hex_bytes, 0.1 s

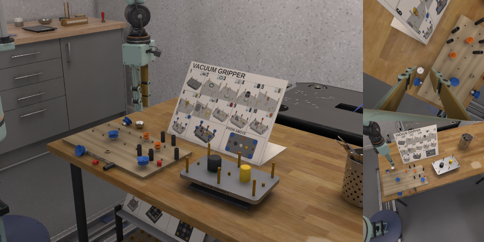R -156 535 1523, 1 100 -1, -36 0 -93, 47. Base. Camera 650, 0 37 93, 100 0 0

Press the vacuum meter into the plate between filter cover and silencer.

7CB7DC892800800800BB8800800800
